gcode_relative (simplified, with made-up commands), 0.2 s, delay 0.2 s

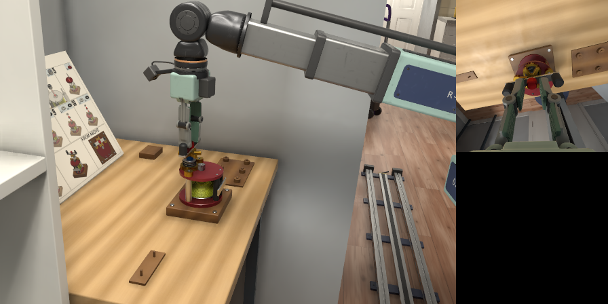R 710 -16 153, 0 0 -100, -33 -94 0, 25. Base. Camera 557 847 466, 8 -93 -36, -99 -10 4

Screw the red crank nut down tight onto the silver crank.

G91 G1 X-0.3 Y-0.2 Z0.3 A0.0 B0.0 C24.1 S24.8
